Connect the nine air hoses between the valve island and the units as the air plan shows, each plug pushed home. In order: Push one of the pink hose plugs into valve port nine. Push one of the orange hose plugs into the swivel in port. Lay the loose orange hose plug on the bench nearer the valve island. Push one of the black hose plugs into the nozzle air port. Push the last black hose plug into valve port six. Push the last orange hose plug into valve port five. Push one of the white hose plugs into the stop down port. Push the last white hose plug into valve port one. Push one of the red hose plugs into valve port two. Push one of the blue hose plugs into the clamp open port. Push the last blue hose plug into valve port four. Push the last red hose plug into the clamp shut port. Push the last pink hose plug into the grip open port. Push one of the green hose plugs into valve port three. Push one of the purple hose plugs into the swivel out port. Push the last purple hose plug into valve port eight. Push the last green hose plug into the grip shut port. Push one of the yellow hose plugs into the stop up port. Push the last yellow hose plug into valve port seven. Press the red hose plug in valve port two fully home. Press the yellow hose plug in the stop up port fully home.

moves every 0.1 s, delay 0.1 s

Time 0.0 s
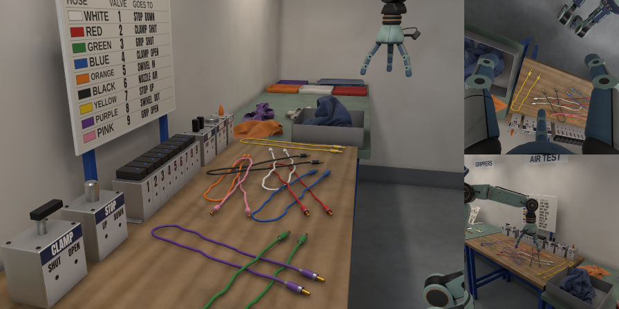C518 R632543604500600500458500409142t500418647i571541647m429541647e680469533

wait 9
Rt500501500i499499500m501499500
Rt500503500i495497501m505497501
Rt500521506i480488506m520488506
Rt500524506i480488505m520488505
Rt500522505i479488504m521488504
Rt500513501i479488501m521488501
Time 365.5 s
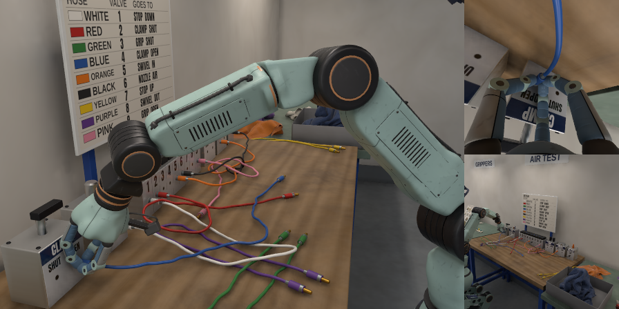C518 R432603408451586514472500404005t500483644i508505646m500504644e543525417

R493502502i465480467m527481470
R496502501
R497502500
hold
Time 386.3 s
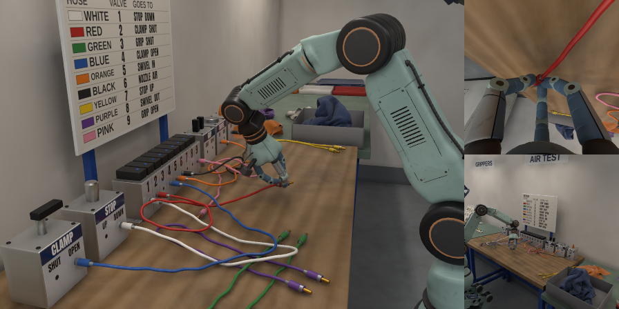C518 R530599507543587524457497590005t500481645i505504644m495504645e567511442

R476461477500468500500t500521489i476484479m526484478
R476468476499465500500t500522488i475484477m527484476
R478475475499463499500t500524486i472482473m529482472
R480480476499463499500t500527484i470481470m532481468
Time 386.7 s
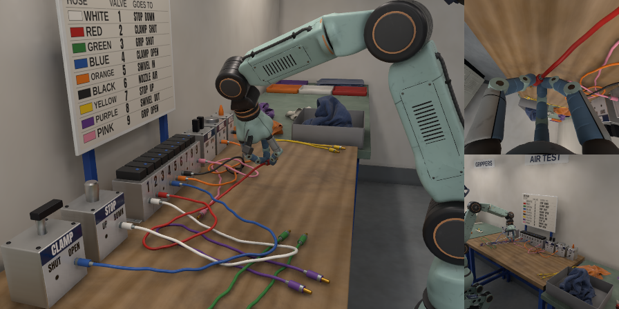C518 R519583498527587541420497559005t500481645i504504644m495504645e577505432

R481483476500463500500
R482486476499464500500
R483488476499463500500
R484490477499463500500
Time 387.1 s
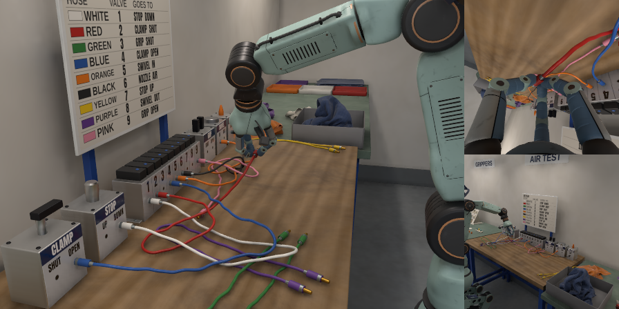C518 R510576488502587549400498507004t500482644i504505644m495504645e589501426

R484491476499463500500
R484492477499464500500
R485494478500465500500
R486496480500467500500
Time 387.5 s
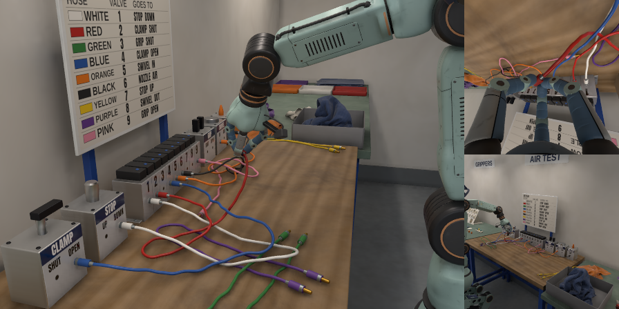C518 R504573479480588544408499460004t500482644i504505644m495504645e597500424

R487497481499468500500
R487497482499470500500
R488498483500471500500
R488499483500472500500
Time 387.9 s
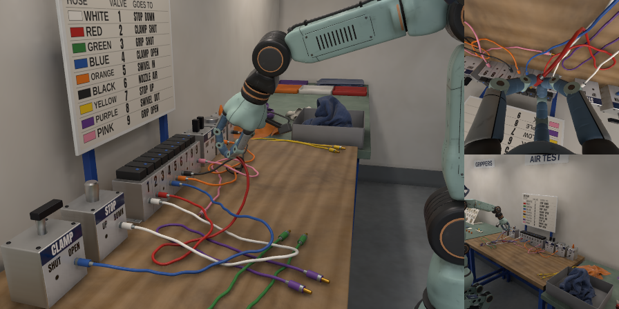C518 R497572470462588529437499422004t500482644i504505644m495504645e601500422

R487500483500472499500
R486501483500472499500t500522488i474483476m528483474
R486502483500471500500t500518490i477485480m524485479
R485503481500470500500t500514493i482487485m520487484
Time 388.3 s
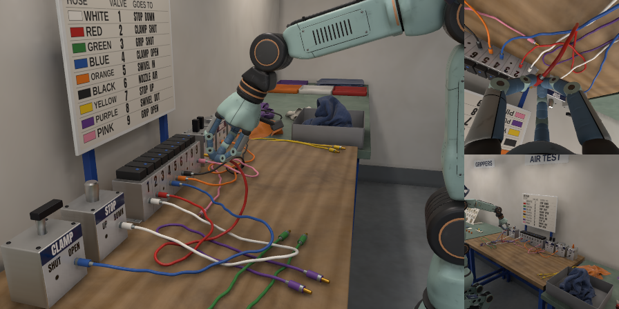C518 R491572461454588509480500402004t500482644i504505644m495504645e598500423

R483505479500468500500t500510496i486490490m516490489
R480507476500466500500t500506498i491493494m511493493
R478510474500464500500t500503499i496496498m505496497
R475513471500463500500t500503499i497497498m505497497
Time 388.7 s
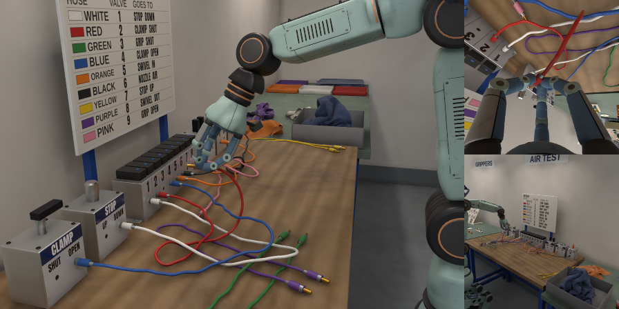C518 R483574450455588487528500404006t500480646i505504645m494503645e588502427

R471519467499466500500i496498498
R470524465499471500500t500501500i495499497m506499497
R474526468500481500500t500500502i503504502m498504501
R486517482500492500500t500503501i498501500m502501499
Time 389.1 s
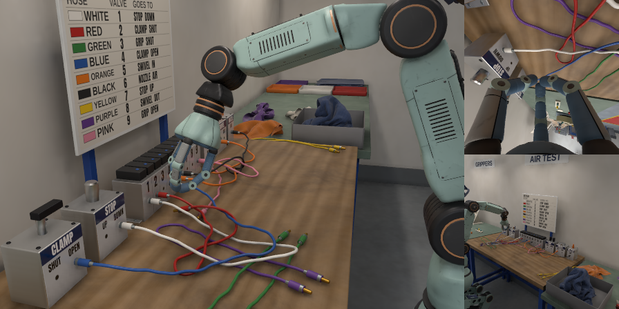C518 R471583435467589468569500427003t500484644i506501645m494501645e571507432

Rt500511495i484493489m517493489
Rt500503501i502502501m499502501
R500500501t500501502i503503502
Ri503504502m497504502
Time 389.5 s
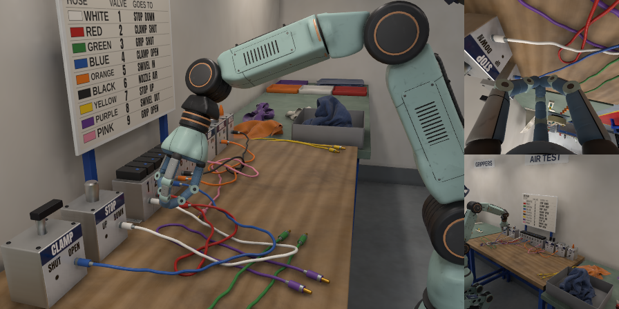C518 R469585432468589467571500430001t500488645i507502645m493502645e570507432

R500499499500501500500t500503498i494497497m506498497
R501496498501504499500t500500501i500501500m499501500
R501495497501509499500t500501501
R500497495502517498500i502502501
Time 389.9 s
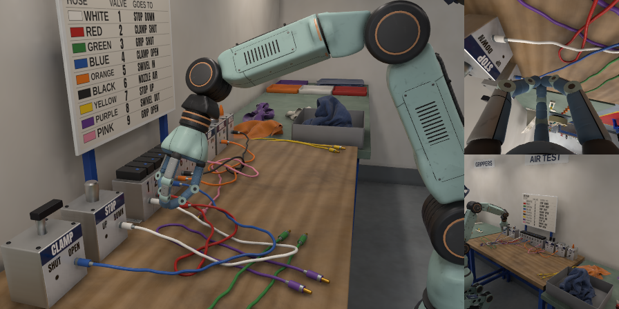C518 R469584432467589469568500427002t500489646i507504646m493504646e572507431

R500498494503523496500
R499499494503526496500
R499500494502526496500
R499501494501526495500
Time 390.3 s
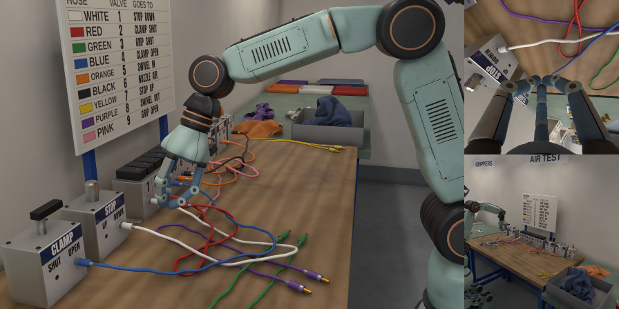C518 R469584430463592484539500408004t500490647i509505646m491505646e575505429

R499501495501527495500
R498502495501528495500
R498502494500528495500
R498502495499531494500
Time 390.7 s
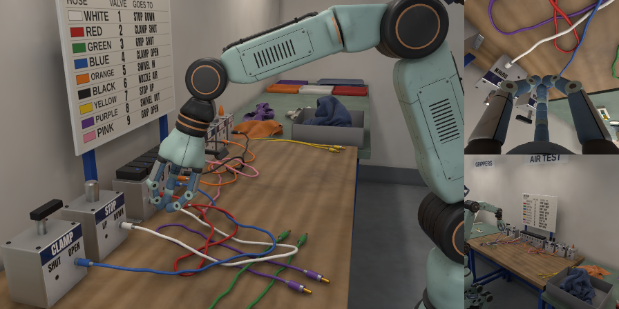C518 R468585428467594500500500400004t500490647i509505646m491505646e573506428

R498503495499534493500
R497504495498536493500
R496505496497538494500
R497505497496539494500
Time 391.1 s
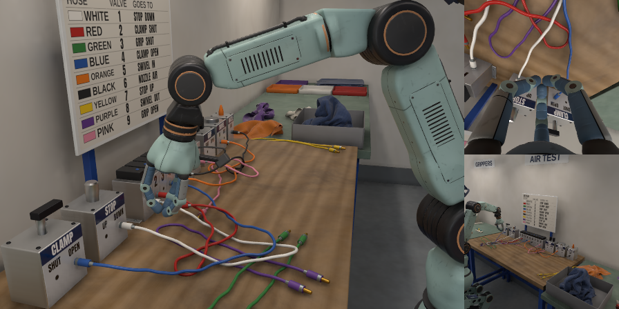C518 R468586426480597511451500413004t500490647i509505646m491505646e564510426

R498505498495540494500
R498506498494540495500
R498507498493539497500
R499507498493539498500
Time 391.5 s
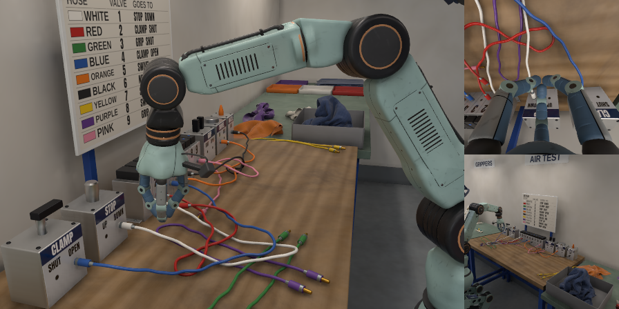C518 R467588426493599512414500449004t500490647i509505646m491505646e557514425

R500507499493538498500
R501509500493534499500
R501510500495528500500
R501510499497518500500
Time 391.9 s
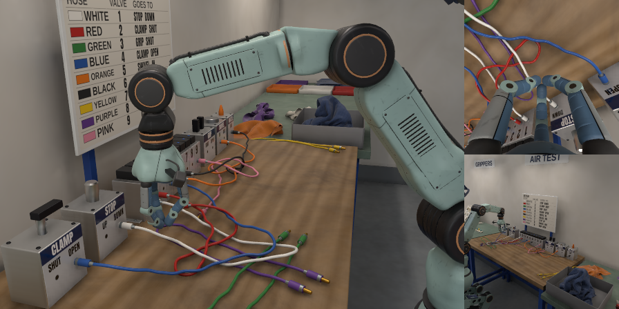C518 R467591425500600503400500502004t500490647i509505646m491505646e553517426

R501509498498509500500
R500506499
hold
R501500500500500500500
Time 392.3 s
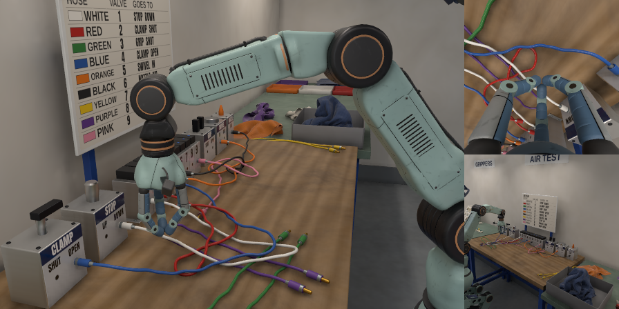C518 R467595424501600500402501520004t500490647i509505646m491505646e552517426

hold
hold
Rt500496500i502501500
Rt500488498
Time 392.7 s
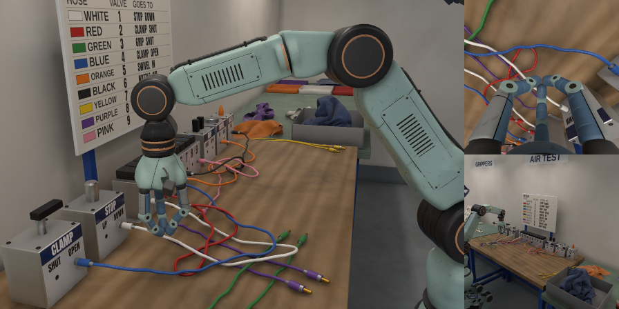C518 R468595424501600500402501521005t500489647i509505646m491505646e552517426

Rt500488498
Rt500485500
Rt500485501
hold
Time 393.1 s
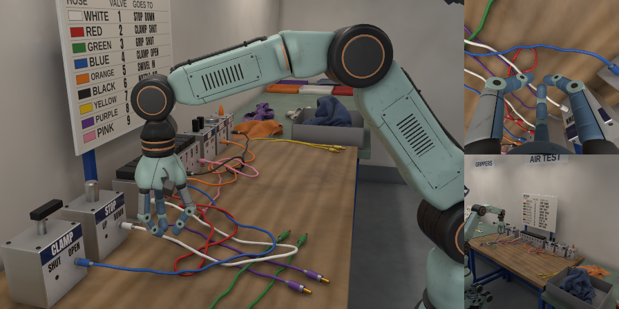C518 R468595424501600500402501521016t500475646i510506646m491505646e552517426

hold
hold
hold
R503517500500496501500
R505533499500492501500
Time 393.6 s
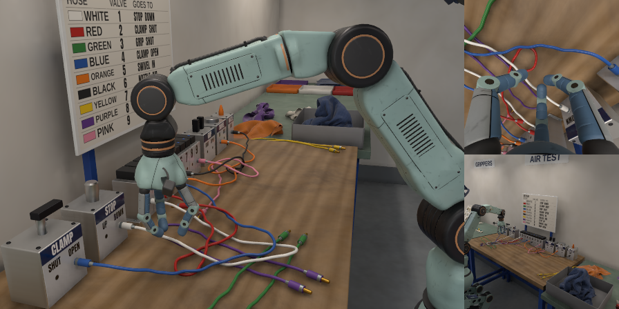C518 R468596424500600500402500520022t500466646i510506646m491505646e553517427

R504535499500494500500
R502529500
R501521500
R500515500
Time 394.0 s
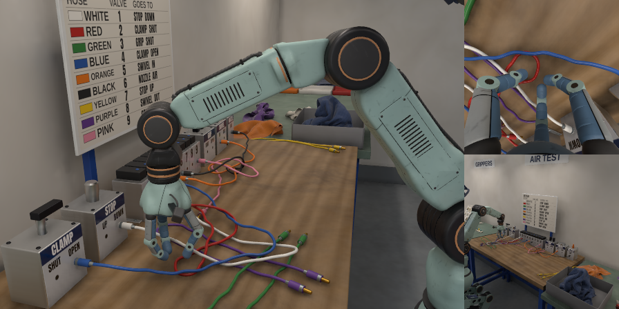C518 R469610424500600500401500513022t500466646i510506646m491505646e550518427

R499508500
R500505500
hold
Ri500500501m500500501
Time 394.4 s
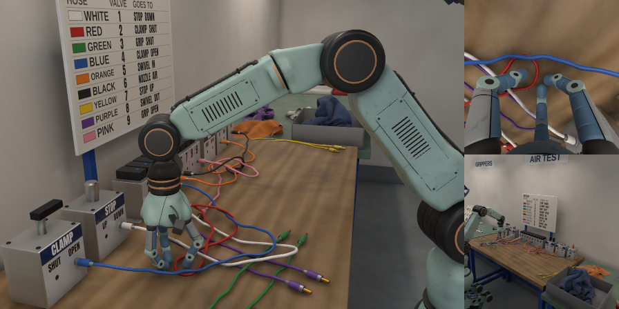C518 R469613424500600500401500513021t500466646i510506646m491505646e550519427

Rt500501500i499499501m500499501
Rm500499502
Rt500504500i496497500m504497500
Rt500504501i495497500m505497500
